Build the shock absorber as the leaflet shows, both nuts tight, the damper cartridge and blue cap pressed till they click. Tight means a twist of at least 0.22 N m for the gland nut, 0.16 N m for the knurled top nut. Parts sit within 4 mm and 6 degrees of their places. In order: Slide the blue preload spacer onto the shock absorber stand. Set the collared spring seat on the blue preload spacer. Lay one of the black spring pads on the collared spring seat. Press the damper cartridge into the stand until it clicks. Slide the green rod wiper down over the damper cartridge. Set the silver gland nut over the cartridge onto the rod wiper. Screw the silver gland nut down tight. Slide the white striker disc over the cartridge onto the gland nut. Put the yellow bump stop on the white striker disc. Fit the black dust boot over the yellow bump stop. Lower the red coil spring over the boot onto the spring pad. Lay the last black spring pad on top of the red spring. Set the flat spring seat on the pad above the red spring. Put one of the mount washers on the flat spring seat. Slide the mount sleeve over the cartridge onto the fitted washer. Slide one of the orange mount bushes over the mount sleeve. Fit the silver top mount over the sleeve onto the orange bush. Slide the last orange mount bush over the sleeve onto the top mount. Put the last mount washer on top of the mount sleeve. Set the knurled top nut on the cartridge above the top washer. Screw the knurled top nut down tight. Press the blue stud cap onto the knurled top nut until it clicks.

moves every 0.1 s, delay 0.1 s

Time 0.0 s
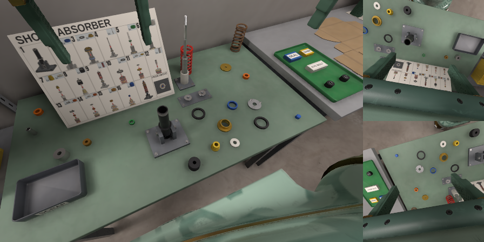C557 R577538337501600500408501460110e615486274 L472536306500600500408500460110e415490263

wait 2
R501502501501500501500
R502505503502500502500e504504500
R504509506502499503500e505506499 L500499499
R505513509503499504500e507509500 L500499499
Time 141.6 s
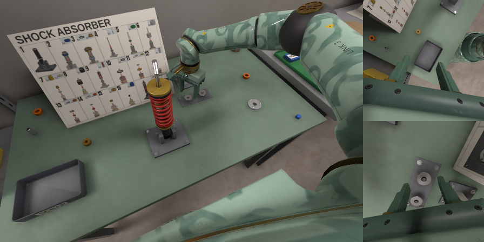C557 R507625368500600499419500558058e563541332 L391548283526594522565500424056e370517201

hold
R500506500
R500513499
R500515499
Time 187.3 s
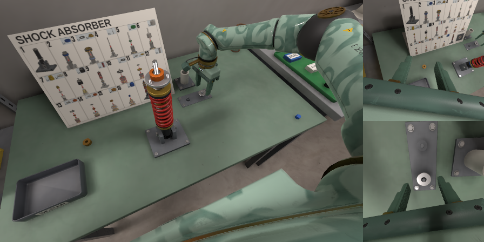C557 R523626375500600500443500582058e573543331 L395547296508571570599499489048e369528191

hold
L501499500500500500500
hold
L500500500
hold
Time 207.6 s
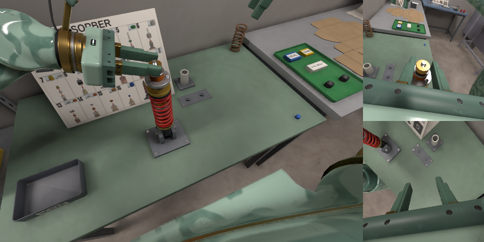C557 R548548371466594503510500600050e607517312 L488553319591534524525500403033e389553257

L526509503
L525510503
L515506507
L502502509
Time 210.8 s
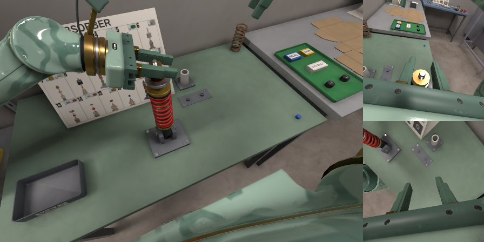C557 R548548370466594503510500600050e606517312 L497556321591534524525500403033e394553262

L489496504
L480492499
L474489497
L474489496
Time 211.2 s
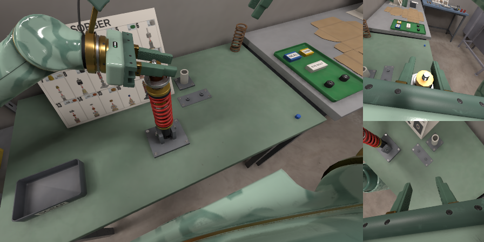C557 R548548370466594503510500600050e606517313 L494555323591534523525500403034e393553262

L485492493
L497497491
L511503494
L519506501
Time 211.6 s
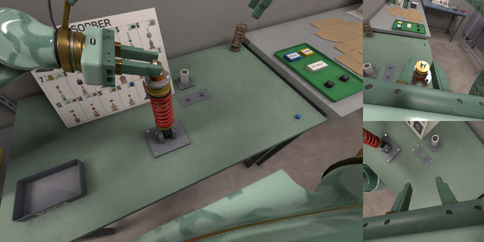C557 R548548370466594503510500600050e607517312 L488553319591534524525500403032e389552257

L515505503
L506502503
L501500502
hold
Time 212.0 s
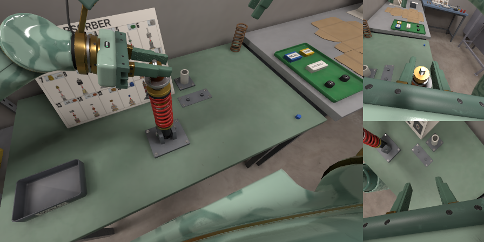C557 R548548370466594503510500600050e606517312 L493555321591534524525500403032e392553260

hold
hold
L499500502500492500500
L499500503500486500468
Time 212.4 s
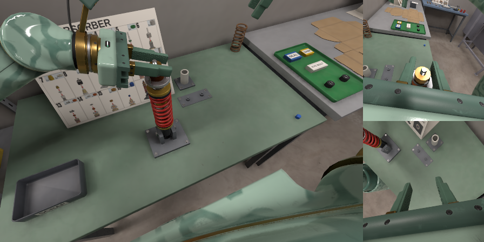C557 R548548370466594503510500600050e606517312 L493555322590534525527500404032e392553260

L499499501500490500500
hold
hold
L500499499500501500500
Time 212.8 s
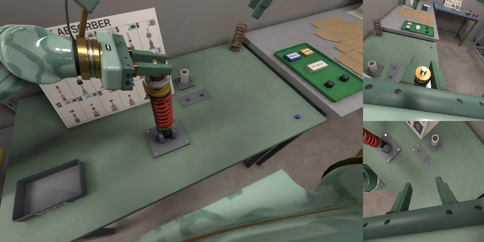C557 R548548370466594503510500600050e606517312 L493555322587534536538500407026e390551258

L500499498500506500500
L501500497500514500500
L501500495500522501500
L501499494500527500500
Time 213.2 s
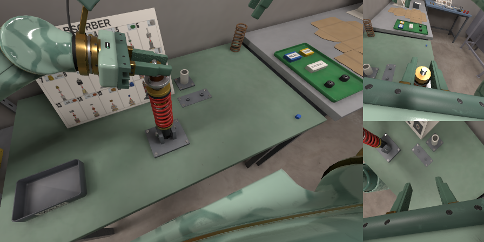C557 R548548370466594503510500600050e606517312 L493555321591535523524500403026e391552260

L501499494500524499500
L500499496500518499500
L500499498501510500500
L500499499501504500500
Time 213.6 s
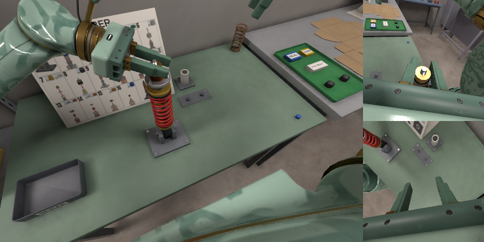C557 R548548370466594503510500600050e606517312 L493555319594534494494500400027e398553266

hold
L500499500500501500500
L500499500500501500516
hold
hold
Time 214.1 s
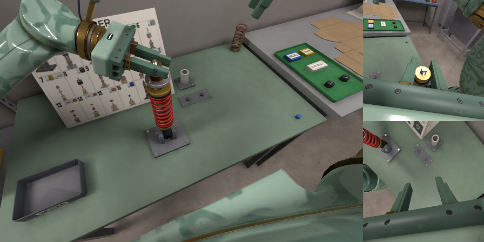C557 R548548370466594503510500600050e607517312 L493555319594534493493500400034e399553267

hold
R501499499 L498499499
R507499496500499501500 L490497500500496501500
R516501493500497501500 L479494502500490503500
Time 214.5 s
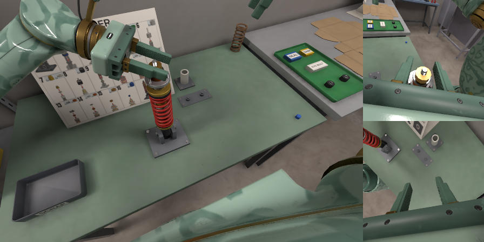C557 R548548370466594503509500600050e607517312 L493555319594534492492500400043e399552267

R527513489500495500500 L464491500500483505500
R537527485500493500500 L451490499500477507500
R540535484500492500500 L445493496499475507500
R541539484500492500500 L442495492498474507500
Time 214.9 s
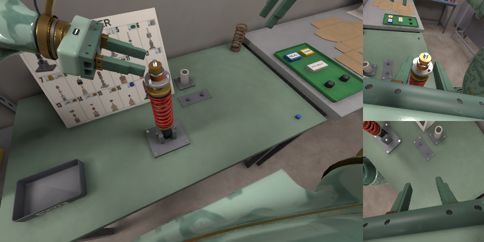C557 R559554366465594501502500600050e614522306 L478552320590541515517500401043e387548256

R539540485499493500500 L442497489497474507500e468478447
R539541485499493500492 L441498487496474507500
R539540485500492500500 L442499485495475506500
R539541485500492499500 L441501484495474506500
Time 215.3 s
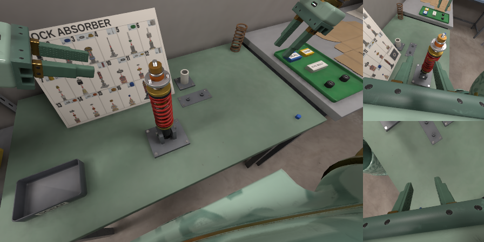C557 R579574359465594496489500599042e625533293 L449550314569552550558500419043e370538226

R538541486500492499500 L441502482494474506500
R537541486500493500500 L441501481493474505500
R537543486500493500500 L441501480493473504500
R537543486500492500500 L442500479493474504500
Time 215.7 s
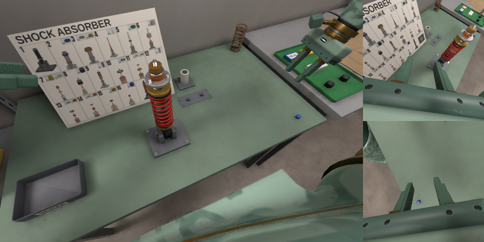C557 R594591353466594492478500598042e628537287 L425550307545560566583500444043e368534209

R536543486500492500500 L443498479492475503500
R535543487500493500500 L447495480492476502500
R534543488501493499500 L460491484494480502500
R531542489501493499500 L476489490496486501500
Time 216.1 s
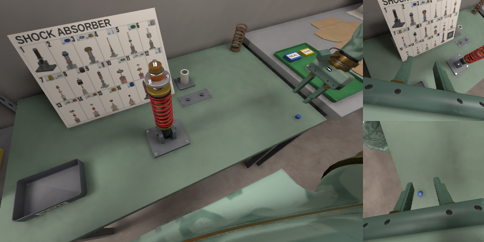C557 R610610348467594488467500594042e629538285 L401549298515569571598500479043e369532194

R523534492500495500500 L489493496497493500500
R514524495500497500500 L496497499
R505512498501498499500
R501503499
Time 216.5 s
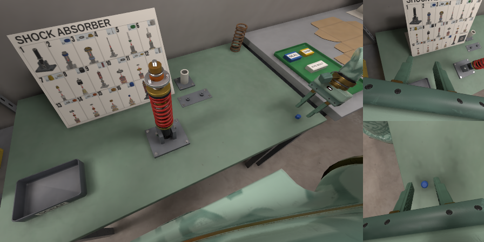C557 R620625344468594485459500591042e627539289 L394546295506571570600500492043e369531192

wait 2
R500500500
hold
L500500500
L500500501
